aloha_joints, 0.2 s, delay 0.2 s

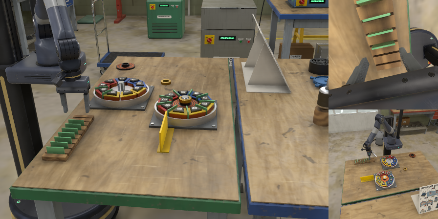R joints 58 49 85 0 46 28, 313 -402 77, 0 0 -100, -100 -7 0, 70. Torso joints 590. Base. Camera 813 -1547 641, -14 89 -43, 99 14 -3
[1.007, 0.853, 1.491, -0.004, 0.796, 0.493, 0.64, 0.590, 0.000, 0.000, 0.000]

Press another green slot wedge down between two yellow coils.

[1.029, 0.878, 1.454, -0.006, 0.801, 0.539, 0.64, 0.590, 0.000, 0.000, 0.000]
